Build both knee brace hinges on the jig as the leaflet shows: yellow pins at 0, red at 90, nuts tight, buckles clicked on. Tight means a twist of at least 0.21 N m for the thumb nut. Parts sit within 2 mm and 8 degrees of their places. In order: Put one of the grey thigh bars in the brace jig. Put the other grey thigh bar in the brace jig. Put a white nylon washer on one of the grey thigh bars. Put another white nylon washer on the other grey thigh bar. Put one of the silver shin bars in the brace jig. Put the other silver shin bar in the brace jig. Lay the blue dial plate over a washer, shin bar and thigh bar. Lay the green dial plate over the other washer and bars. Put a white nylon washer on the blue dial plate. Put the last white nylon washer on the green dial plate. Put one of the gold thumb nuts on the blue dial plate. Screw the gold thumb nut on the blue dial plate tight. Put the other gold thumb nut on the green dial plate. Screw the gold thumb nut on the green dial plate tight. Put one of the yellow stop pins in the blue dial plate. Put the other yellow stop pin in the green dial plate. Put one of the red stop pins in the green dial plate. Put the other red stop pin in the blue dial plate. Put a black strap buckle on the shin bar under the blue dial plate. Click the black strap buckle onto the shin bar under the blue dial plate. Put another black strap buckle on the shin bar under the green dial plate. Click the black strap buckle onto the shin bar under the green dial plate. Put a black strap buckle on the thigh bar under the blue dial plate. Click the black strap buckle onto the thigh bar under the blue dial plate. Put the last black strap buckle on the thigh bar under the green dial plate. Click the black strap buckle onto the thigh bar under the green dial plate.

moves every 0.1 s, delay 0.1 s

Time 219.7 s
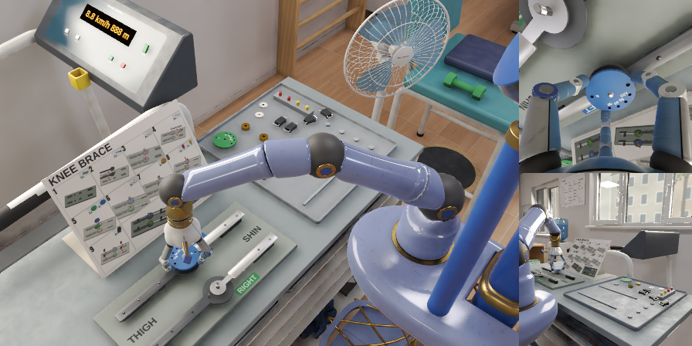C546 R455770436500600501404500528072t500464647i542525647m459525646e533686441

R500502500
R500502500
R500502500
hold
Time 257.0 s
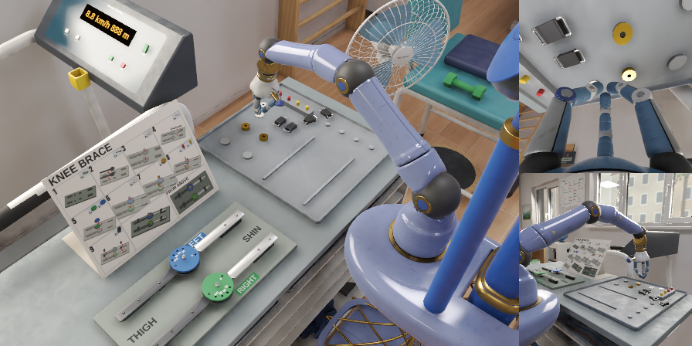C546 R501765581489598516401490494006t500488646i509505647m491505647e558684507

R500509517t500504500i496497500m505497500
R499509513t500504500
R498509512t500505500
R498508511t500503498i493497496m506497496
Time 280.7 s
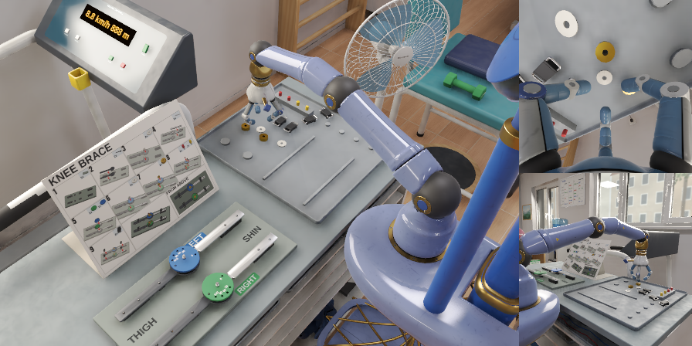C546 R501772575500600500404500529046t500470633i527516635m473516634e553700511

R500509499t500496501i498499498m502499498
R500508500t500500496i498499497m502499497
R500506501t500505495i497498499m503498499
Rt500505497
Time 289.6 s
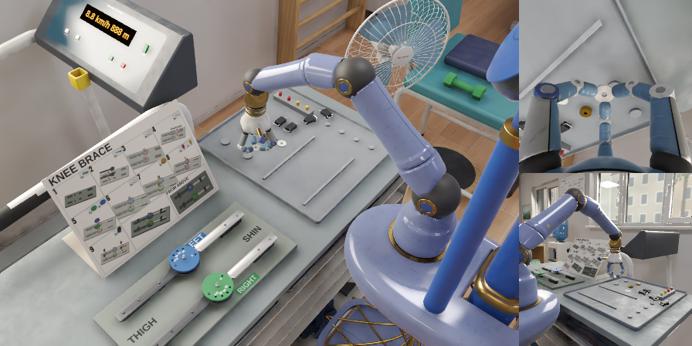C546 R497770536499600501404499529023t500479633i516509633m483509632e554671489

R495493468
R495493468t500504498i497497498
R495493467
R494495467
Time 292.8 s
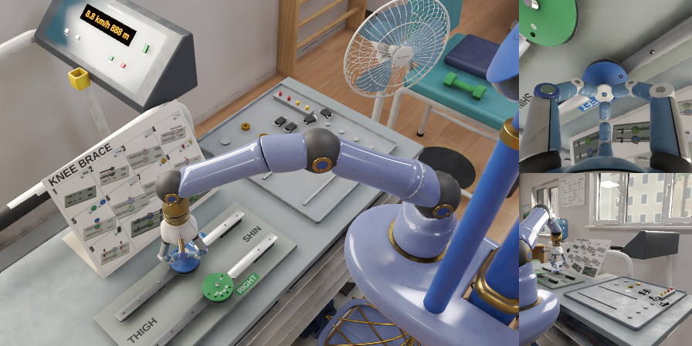C546 R452769437500600500404500529023t500479633i516509633m483509632e531686444

hold
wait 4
R501500501
hold
hold
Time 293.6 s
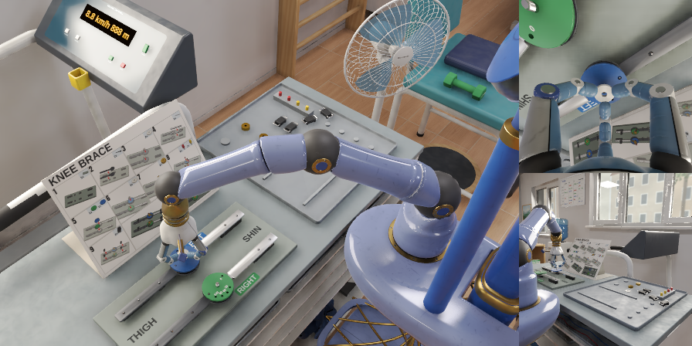C546 R452769437499600500404499529023t500479633i516509633m483509632e531686444

R500501500
R500502500
R500502500
R501502500
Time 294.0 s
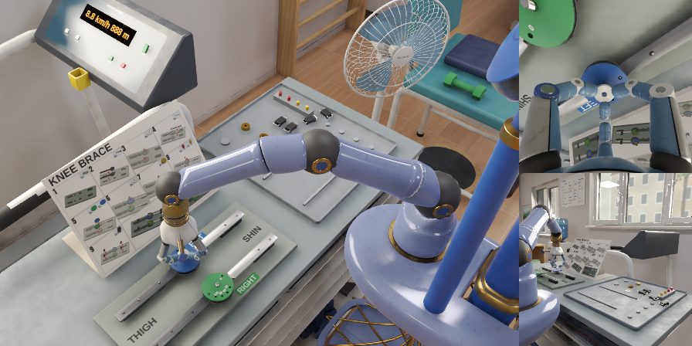C546 R452769437499600500404499529023t500479633i516509633m483509632e530686444

hold
R500501500
R500502500
R500502500
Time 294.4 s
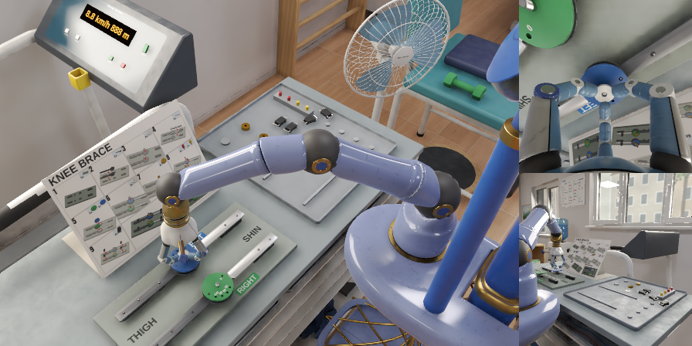C546 R452770437499600500404499529023t500479633i516509633m483509632e530686444

R500502500
R500502500
R500503500
R500503501
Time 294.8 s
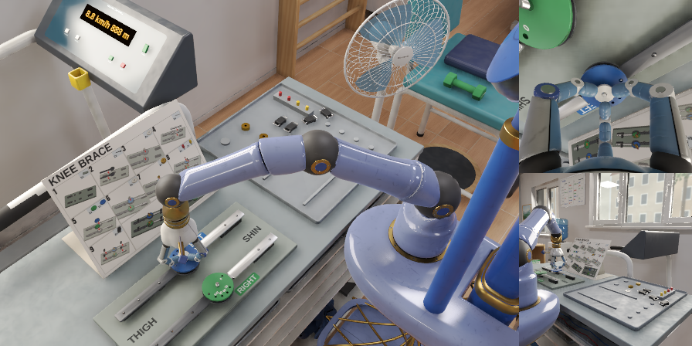C546 R452771437499600500404499529023t500479633i516509633m483509632e530686444

R501502501
R501502500
R501502500
R501503500
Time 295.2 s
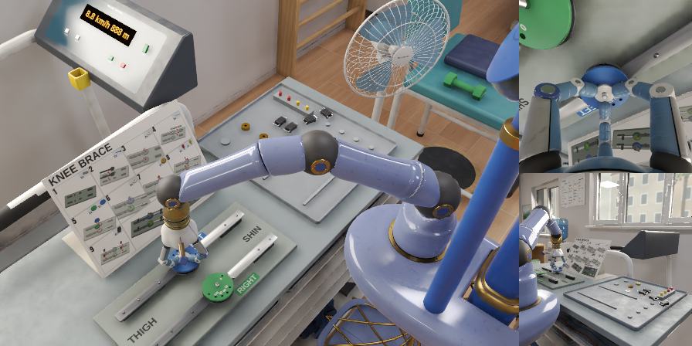C546 R452772437499600500404499529023t500479632i517509633m483509632e530687444

R500500500
R500499500
hold
hold
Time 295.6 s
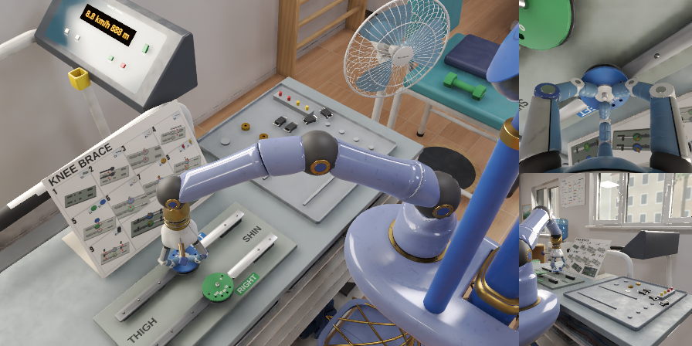C546 R452773437499600500404499529023t500479632i517509633m483509632e530687444

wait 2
Ri497497497m504498498
Rt500502499i498499499m502499499
Rt500499500i500501500m499500500
Ri501501500m499500500
Rt500498500i502501500m498501500
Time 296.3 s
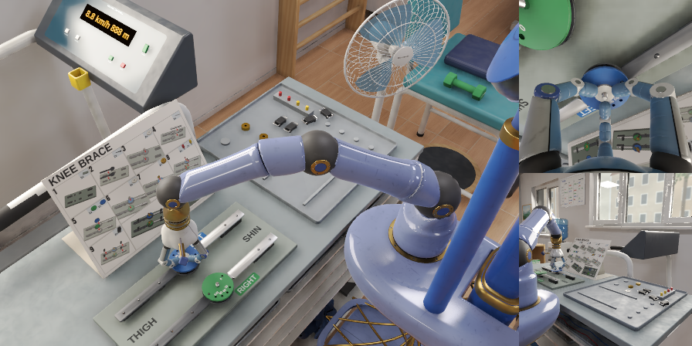C546 R452773437499600500404499529023t500479632i517509633m483509633e530687444

Rt500495500i505503500m495503500
Rt500494500i507504500m493505500
hold
hold
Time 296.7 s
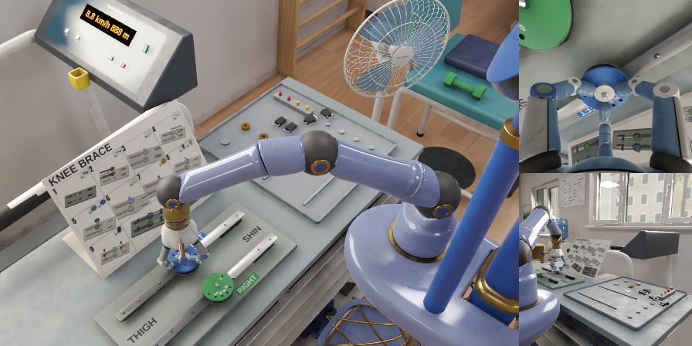C546 R452773437499600500404499529033t500474632i521512633m479511632e530687444

hold
hold
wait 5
R500498500
R500496500
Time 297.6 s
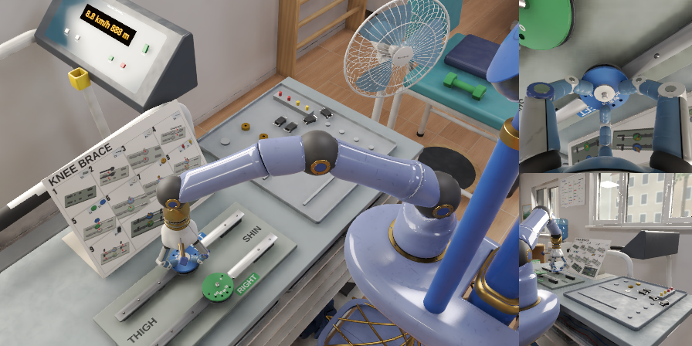C546 R452773437499600500404499529040t500472632i524514633m476514633e530687444

R500493500
R500491500
R500489500
R501489501
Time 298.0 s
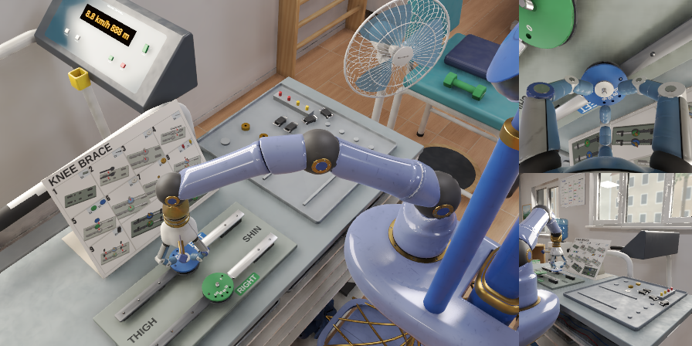C546 R452769437499600500404499529040t500472632i524514633m476514633e530686444

R501492501
R501495500
hold
R500499500
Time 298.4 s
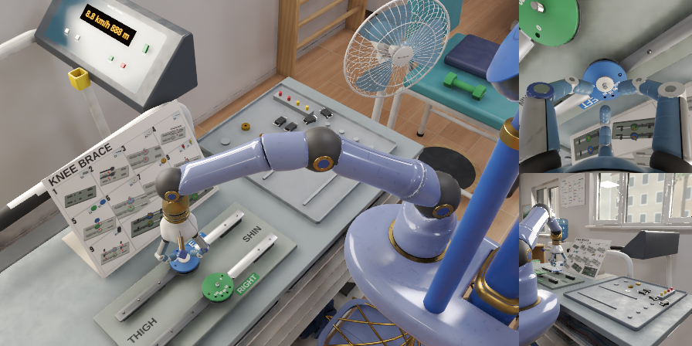C546 R453766437499600500404499529040t500472632i524514633m476514633e531684444

hold
hold
R504497507
R509495515
R514493525
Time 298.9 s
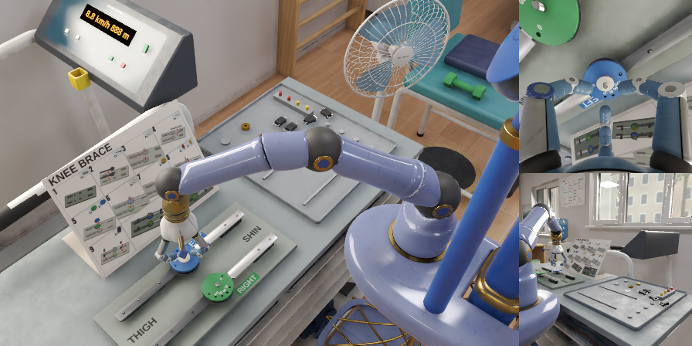C546 R453766438499600500404499529040t500472632i524514633m476514633e532683445

R518493532
R522494536
R524496537500499500500
R523499538500498499500
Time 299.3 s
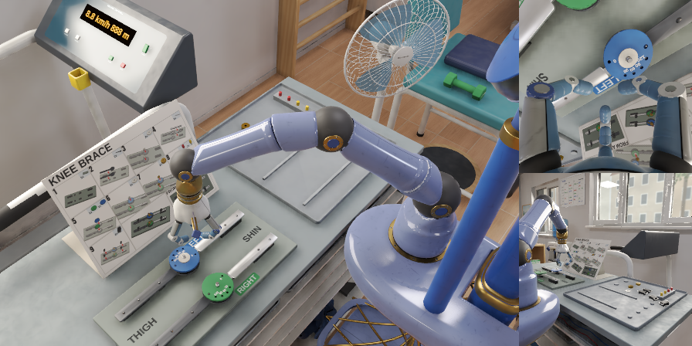C546 R461763451499600500404499529040t500472632i524514633m476514633e538674451

R521501538
R521502539500499500500
R523502539500499500500
R523501539500499499500
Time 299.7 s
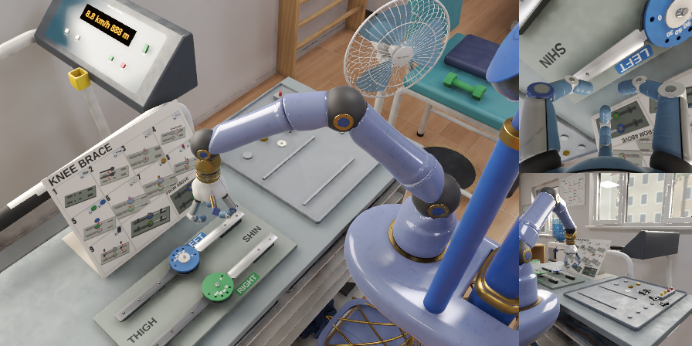C546 R470764468499600500404499527040t500472632i524514633m476514633e544667459

R522502538501498499500
R522502539
R523501540500499500500
R523502541500499500500
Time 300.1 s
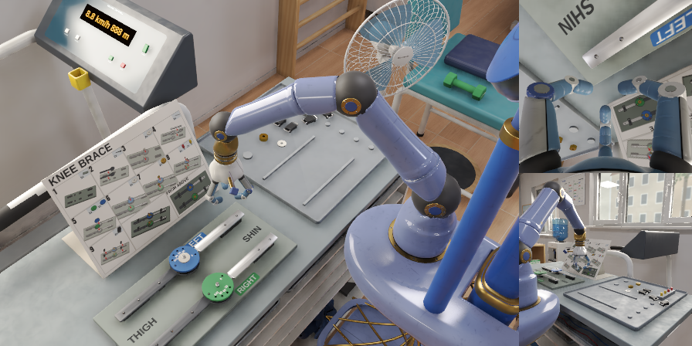C546 R480765485499600500403499525040t500472632i524514633m476514633e550664466

R521502540500499500500
R522501539500499499500
R522501539500498499500
R523502540
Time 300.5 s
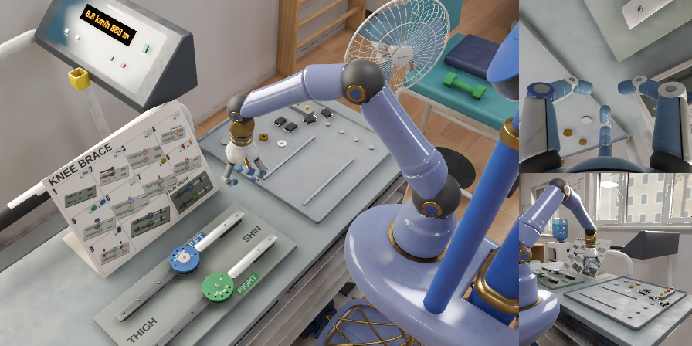C546 R489765503499600500403499523040t500472632i524514633m476514633e554662474

R523503540501499500500
R523502539501499500500
R523501539500498500500
R522502539
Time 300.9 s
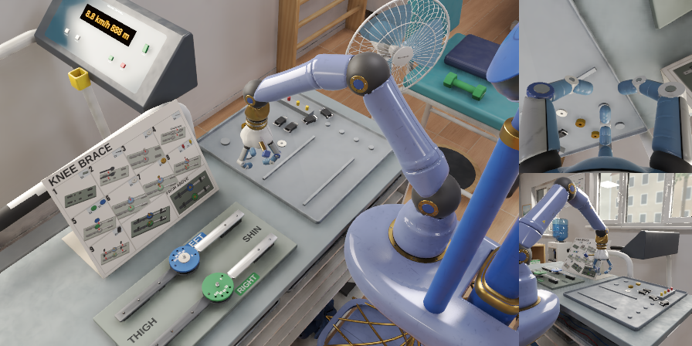C546 R499766520499600500402499521040t500472632i524514633m476514633e559662481

R521502539501499500500
R521502539501499500500
R522503538500499500500
R521504535500499500500
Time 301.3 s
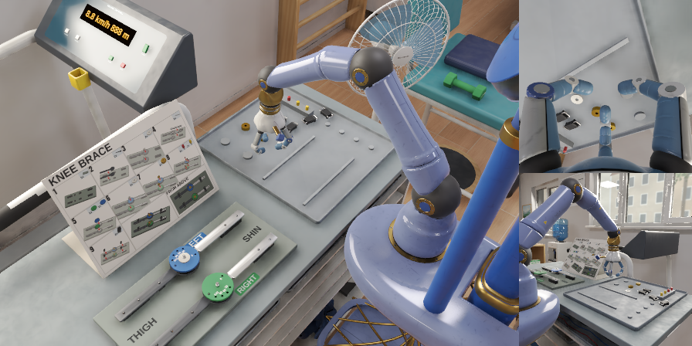C546 R509767537499600500402499519040t500472632i524514633m476514633e562664489

R518505529
R513507521
R508508516
R505510512
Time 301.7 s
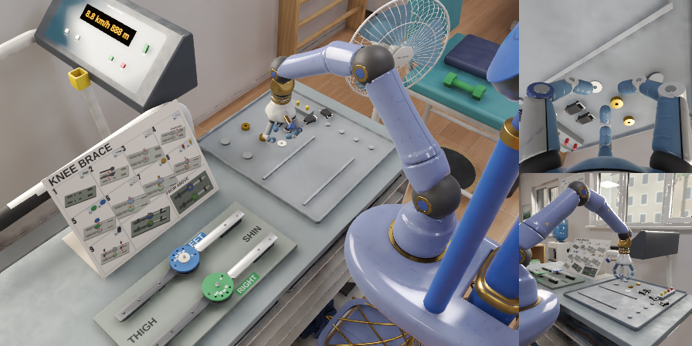C546 R516770550499600500402499518040t500472632i524514633m475514633e564668496

R504510510
R504509509
R503508508
R502506506500499500500
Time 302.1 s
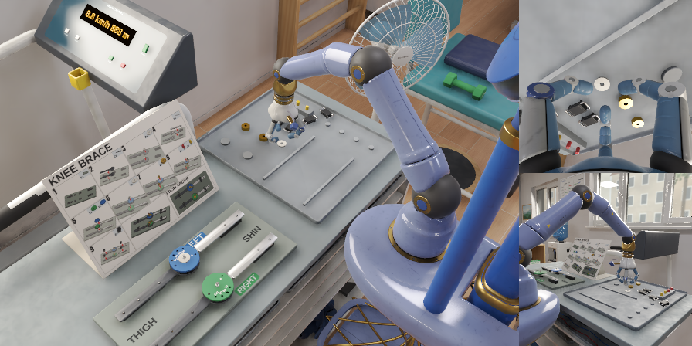C546 R518774555499600500402499518040t500472632i524514633m476514633e564671500

R502505504
hold
hold
hold
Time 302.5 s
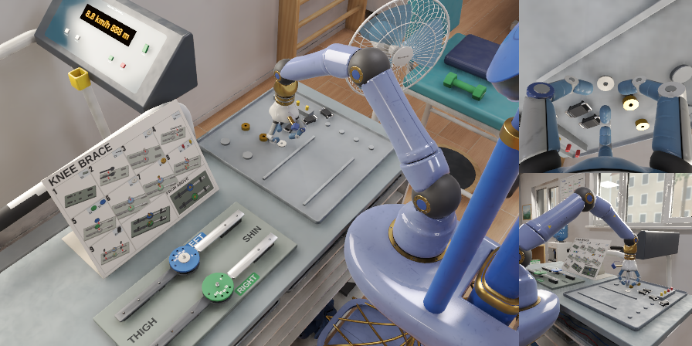C546 R519776557499600500401499517040t500472632i524514633m476514633e564673502

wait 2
R500501500
R500503500
R500505500
R500506500
R499506500
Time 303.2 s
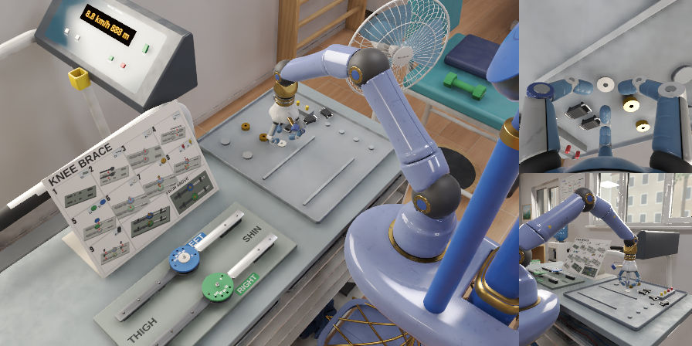C546 R519777557499600500401499517040t500472632i524514633m476514633e564673502

R499505499
R500505499
R500505499
R500505500
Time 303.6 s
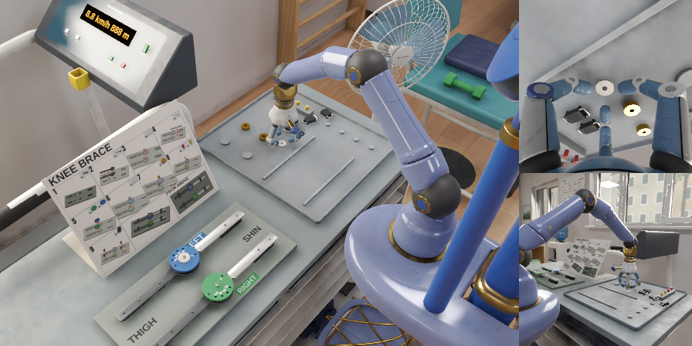C546 R519780557499600500401499517040t500472632i524514633m476514633e563674502

R500505500
R500505500
R500504500
R500504499
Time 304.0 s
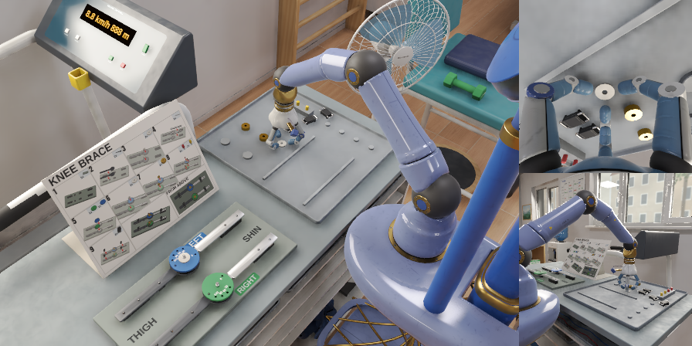C546 R519782557499600500401499517040t500472632i524514633m476514633e563675503

R500503499
R500503500
hold
R500502501
